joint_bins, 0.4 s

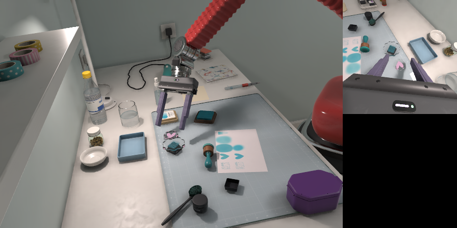R joints -26 46 89 60 50 62, 548 455 61, -13 68 -72, 98 19 0, 78. Camera -9 1098 598, 56 -66 -50, -80 -59 -12

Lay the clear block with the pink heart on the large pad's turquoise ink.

129 133 127 130 127 123 156
